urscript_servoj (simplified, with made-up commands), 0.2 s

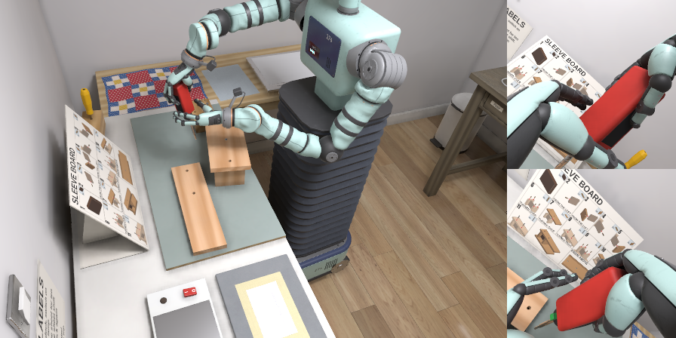R joints 79 23 -50 80 86 -118 110, 553 -1 1164, -9 8 -99, 99 -14 -10, 25, tips -15 21 97, 21 53 104, 8 65 105. L joints 17 -2 -20 104 4 -32 106, 540 -3 1128, 51 -86 0, -86 -51 0, 81, tips 13 9 104, 18 -85 106, 4 -88 105. Torso joints 370. Base. Camera 803 979 1867, -33 -63 -70, -91 42 5
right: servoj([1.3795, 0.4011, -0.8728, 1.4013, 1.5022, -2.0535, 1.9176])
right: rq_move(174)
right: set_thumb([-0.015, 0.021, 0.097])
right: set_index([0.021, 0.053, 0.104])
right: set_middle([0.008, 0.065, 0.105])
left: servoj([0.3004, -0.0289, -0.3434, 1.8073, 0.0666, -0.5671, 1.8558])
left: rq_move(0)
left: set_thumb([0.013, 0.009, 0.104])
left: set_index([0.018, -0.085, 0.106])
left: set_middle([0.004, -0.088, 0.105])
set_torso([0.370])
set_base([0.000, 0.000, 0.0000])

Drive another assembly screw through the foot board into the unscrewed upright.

right: servoj([1.3817, 0.4012, -0.8725, 1.4011, 1.5053, -2.0568, 1.9191])
right: rq_move(221)
right: set_thumb([0.006, 0.060, 0.082])
right: set_index([0.017, 0.032, 0.094])
right: set_middle([0.005, 0.045, 0.098])
left: servoj([0.2998, -0.0288, -0.3437, 1.8082, 0.0665, -0.5673, 1.8562])
left: rq_move(22)
left: set_thumb([0.013, 0.003, 0.104])
left: set_index([0.018, -0.083, 0.105])
left: set_middle([0.004, -0.082, 0.105])
set_base([0.000, 0.000, -0.0002])
